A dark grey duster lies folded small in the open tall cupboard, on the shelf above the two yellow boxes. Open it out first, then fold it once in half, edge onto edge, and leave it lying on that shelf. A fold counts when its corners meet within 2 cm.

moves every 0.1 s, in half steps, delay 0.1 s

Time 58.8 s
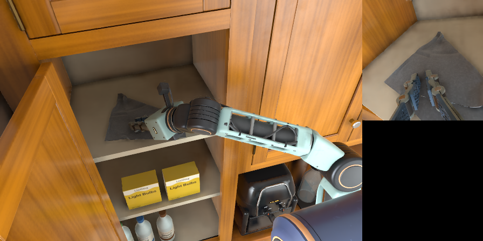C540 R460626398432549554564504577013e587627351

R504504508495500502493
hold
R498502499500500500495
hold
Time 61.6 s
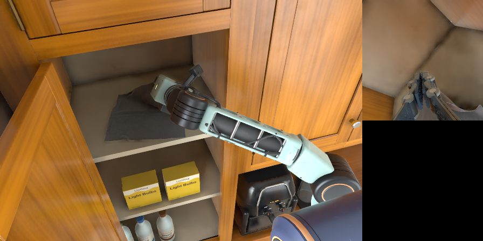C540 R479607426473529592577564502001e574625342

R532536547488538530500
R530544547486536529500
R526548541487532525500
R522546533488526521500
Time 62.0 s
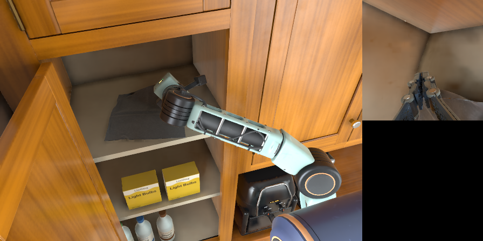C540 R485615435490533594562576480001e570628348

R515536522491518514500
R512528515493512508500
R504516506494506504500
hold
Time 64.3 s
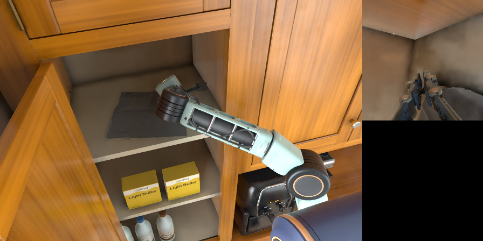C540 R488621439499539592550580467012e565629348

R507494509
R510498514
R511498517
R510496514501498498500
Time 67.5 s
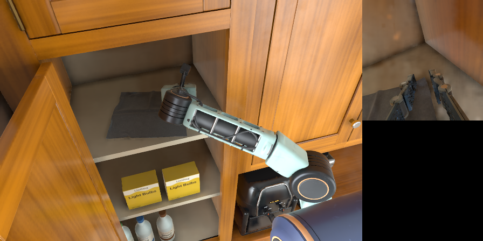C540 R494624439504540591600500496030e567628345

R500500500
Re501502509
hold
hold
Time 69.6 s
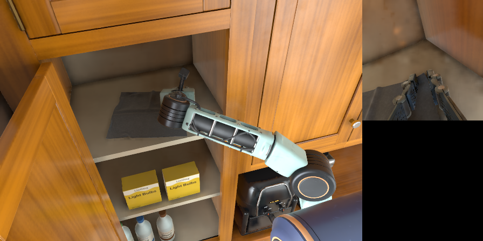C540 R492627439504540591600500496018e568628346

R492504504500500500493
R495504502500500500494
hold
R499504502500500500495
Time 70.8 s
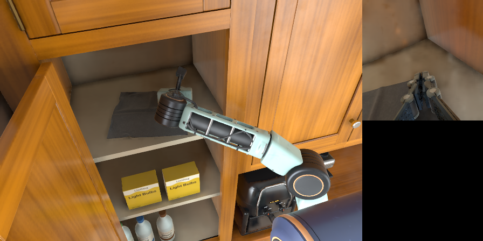C540 R490626440504541591600500496002e565629348

R498474499
R498482499
hold
hold
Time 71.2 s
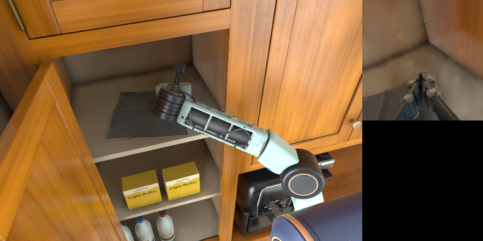C540 R490622440504541591600500496002e563630349

hold
R494484500501496496500
R483466500505490493500
R473450499508484490500
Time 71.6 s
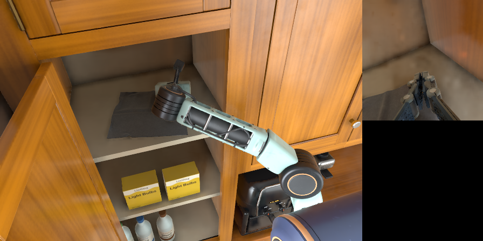C540 R489620440503540592600498498002e562630350

R465440498511478487500
R454440499514474486500
R443446499519470483500
R435456498521468482500
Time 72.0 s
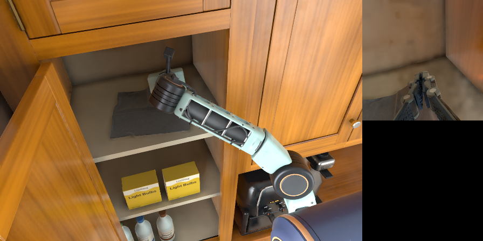C540 R478606439488531594598486517002e557632351

R431462497522466480500
R427478498520468479500
R423496501515470480500
R423516501514472479500
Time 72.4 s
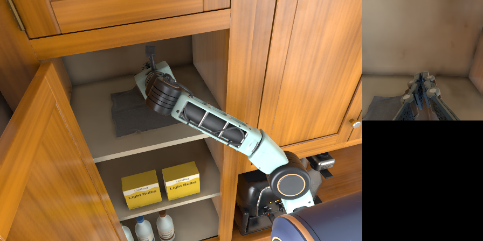C540 R465601439472522594589470533002e556633351

R432528501509476480500e491512520
R447536500503482484500e488512521
R459538503498488489500
R472532501499492491500
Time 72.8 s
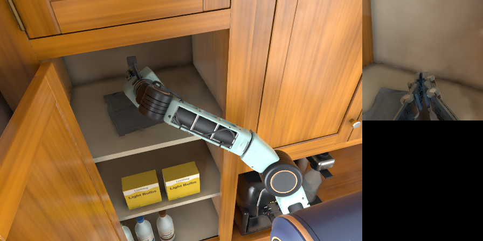C540 R451608439461522589578457545002e553636355

R481522500498494493500
R492512499
hold
R500500500
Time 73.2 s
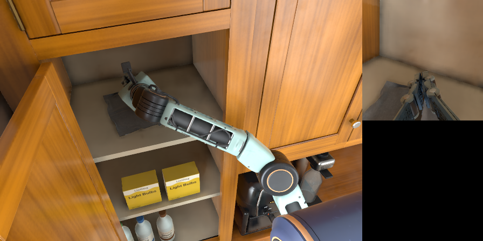C540 R448612439459524588575454548002e551637356

hold
hold
hold
hold
Re498494487
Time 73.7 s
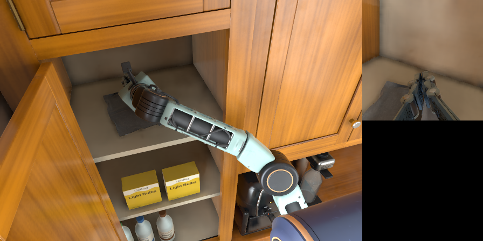C540 R448612439459524588575454548002e551637356

Re497492478
hold
hold
hold
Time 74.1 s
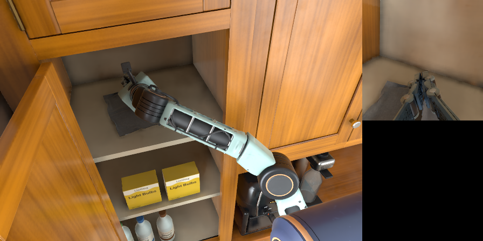C540 R448612438459524588575454548002e551636353

hold
hold
R487504502500498500500
R471510503499494502500
R456516504499490502500
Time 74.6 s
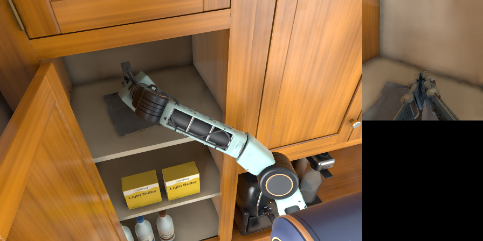C540 R447612439458524588575455548002e550636354

R450518504499488504500
R446520504497486503500
R447522507497488503500
R454524505495490502500
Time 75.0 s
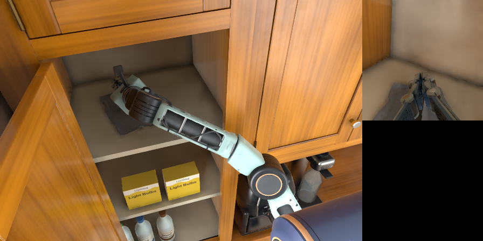C540 R437616439451525584572457555002e545640357

R463524504495492502500
R474520501495494502500
R482514502497496501500
R491508501498496499500
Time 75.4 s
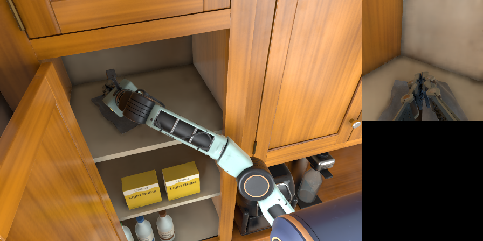C540 R429621440446527580569460560002e539645359

R497502501
hold
hold
hold
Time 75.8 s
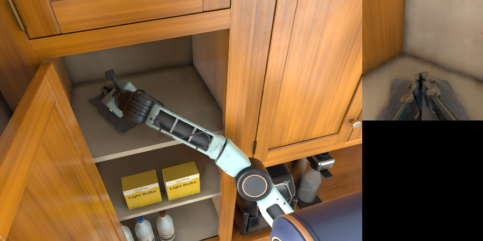C540 R428622440445528579568461562002e538646359

R500496500500502500520
R500492500
R496492499499498502500
R494494498
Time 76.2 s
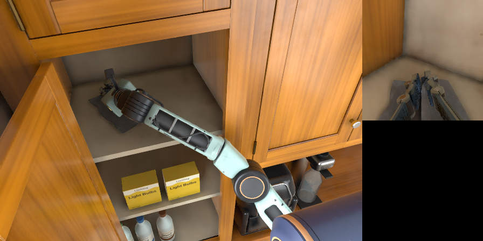C540 R427620440445528579568461561018e536647359

R492496497500494500500
R484500492502490501500
R484498492502490501500
R488494492501492503500
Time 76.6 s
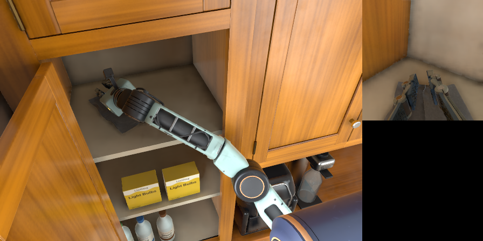C540 R425620439441527576565461565022e536647359

R495482483500498506500
R510466476498504512510
R540464459492506512500
R565472447486508510521
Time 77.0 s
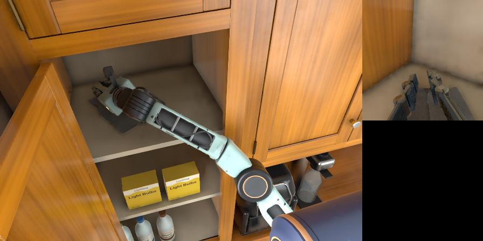C540 R426615435439524576567466565027e538645358

R579480443483510507500
R577488442480508503515
R576494442480508503500
R579494445480508503517
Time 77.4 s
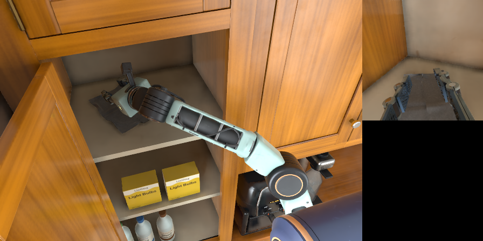C540 R442611423443531576573478565054e555633351

R579494445480508502500
R577496442478508501518
R577496442478508501500
R573494449480508502500
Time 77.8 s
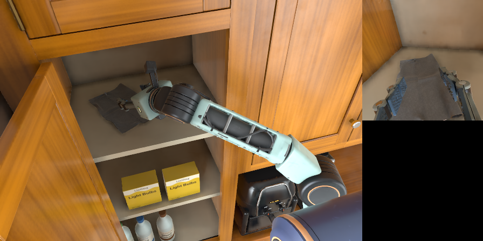C540 R459610411446540574577489562077e569626340

R545498467
R514500490e509498499
Re503500520
R500502506
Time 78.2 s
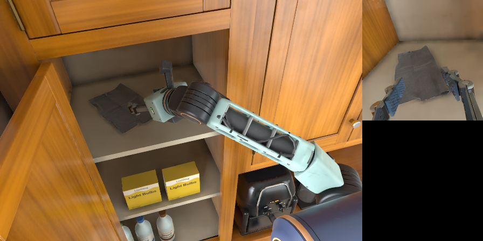C540 R467609405448545572579494561078e576624332

Re503502522
Re504504531
Re503506533
Re503506533
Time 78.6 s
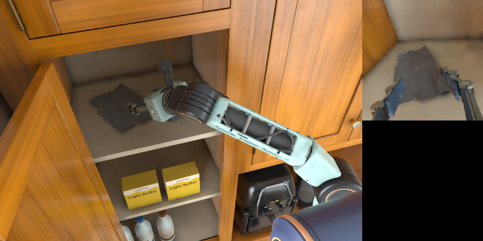C540 R467609406448545572579494561078e576625337

Re502506537
R506498496497502501508e504506531
R526498486493504502500e518500504
R544496471489504502509e530494481
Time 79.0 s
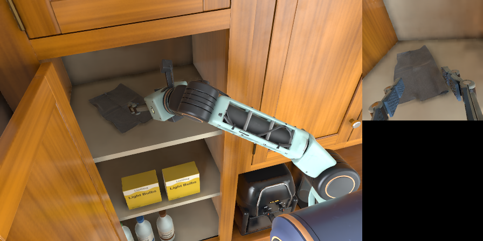C540 R468609405448546572580495560085e577626344

R544496467491504501500
R529500476494504500500
R512502491
R503502499498500499500
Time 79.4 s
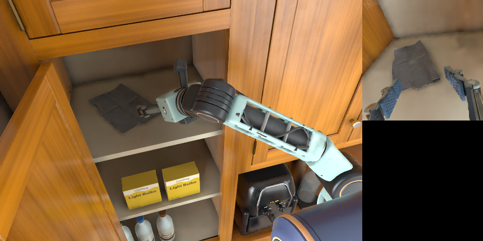C540 R476608400450550571581500558090e582625341

hold
hold
R485506512499502502492
R469512523501502503477
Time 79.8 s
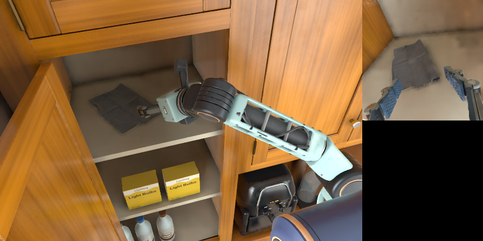C540 R476609400450550570581500558090e583625341

R453516532501502503500
R448520541501502503475
R439524547502502505500
R435526552504504506478
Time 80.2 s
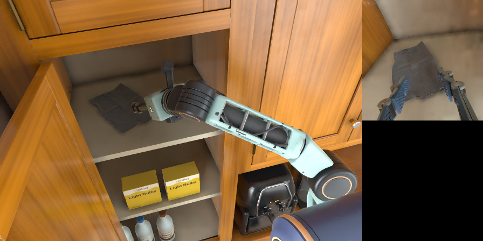C540 R466613407450549572582501557055e575626344

R432524548502504505500
R433526546503504503482
R441526543503504503500
R449524537503502503495e452528528
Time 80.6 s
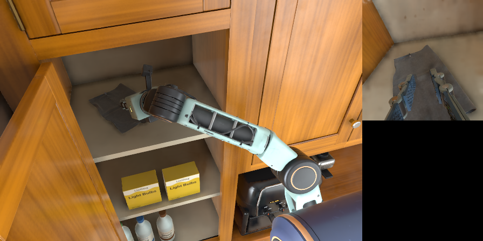C540 R452619418452546574584502554029e562632354

R466522524503502503500e476518521
R485522514e500506511
R497514503
R500506500
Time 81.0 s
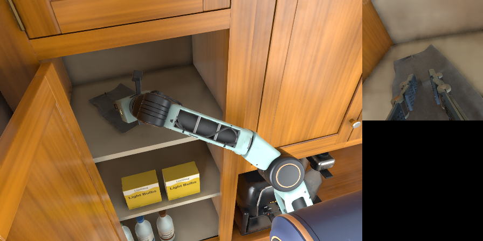C540 R445624422452544576585502552028e555636358

hold
hold
hold
R502502501
R500508500
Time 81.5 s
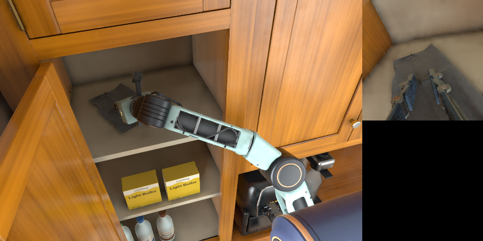C540 R445624422452544576585502553028e555636358

R500510500
R500512500
R500512500
R500500500
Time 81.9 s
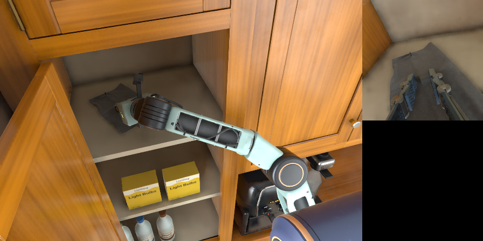C540 R445626422452544576585502553028e557635358

hold
hold
hold
hold
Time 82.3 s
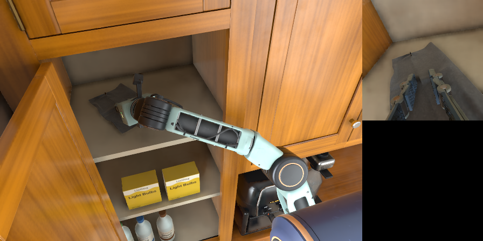C540 R446626422452544576585502553028e557635358

hold
R502502501499500502500
R505502504499500502492
R508504507499500502500
R508504507497500503490
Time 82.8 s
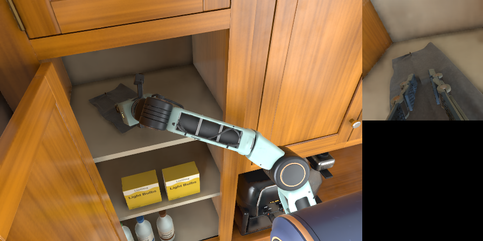C540 R446626423451544576585503553028e558635358

R506504506496500505491
R504504506496500505491
R502504505497498503493
hold
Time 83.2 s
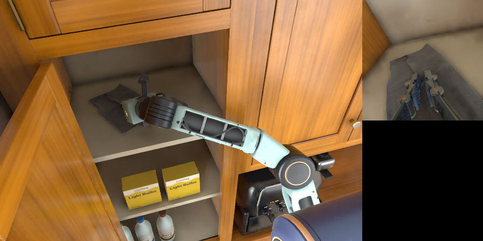C540 R448626424450543575585507552008e561634359

R498502499498500499495
hold
hold
hold
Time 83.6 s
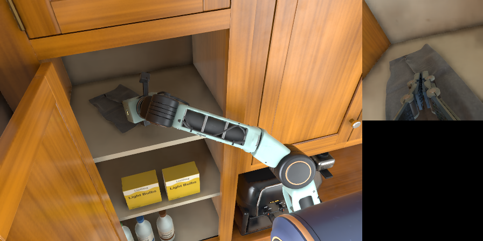C540 R448626424450544574585507553001e561634359

R499494502
R501486503
R504478501
R504476501
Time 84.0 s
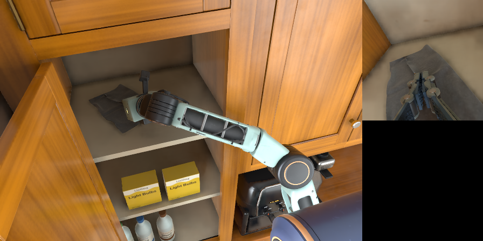C540 R448625425450545574585507553001e560634359

R502482501
hold
hold
hold
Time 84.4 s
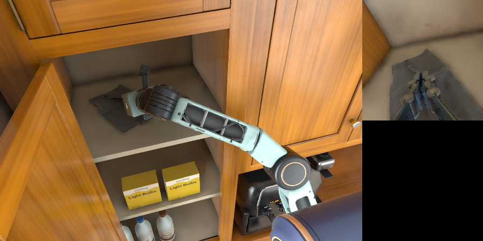C540 R448621425450544574585507553001e558635359

R495494496506496494500
R490486492513490488500
R482480485519486481500
R476476483526482475500
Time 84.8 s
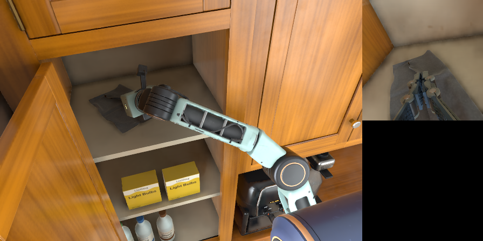C540 R447620424449543575583501556001e557635358

R469482479528480474500
R466492475526478475500
R465504473523476476500
R468512476521478478500
